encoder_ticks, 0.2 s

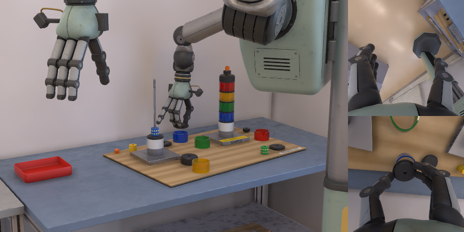R joints 86 56 -115 59 -62 19 22, 558 -525 80, 3 11 -99, 26 96 12, 44, tips 0 -36 145, 23 24 147, 0 26 146, -23 92 138. L joints 14 130 -6 127 -72 37 -144, 338 445 406, 0 0 -100, 0 -100 0, 126, tips 0 76 145, 23 -74 147, 0 -74 147, -23 -74 147. Torso joints 795. Base. Camera -246 1357 608, 39 -89 -24, -92 -40 0
3027,2684,739,2718,1347,2260,2303,44,0,-36,145,23,24,147,0,26,146,-23,92,138,2208,3525,1984,3497,1225,2465,411,126,0,76,145,23,-74,147,0,-74,147,-23,-74,147,795,0,0,2048

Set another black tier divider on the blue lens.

3013,2677,742,2714,1359,2257,2309,30,0,-32,144,23,18,145,0,22,146,-23,93,138,2207,3525,1984,3496,1225,2465,411,126,0,76,145,23,-74,147,0,-74,147,-23,-74,147,795,0,0,2048
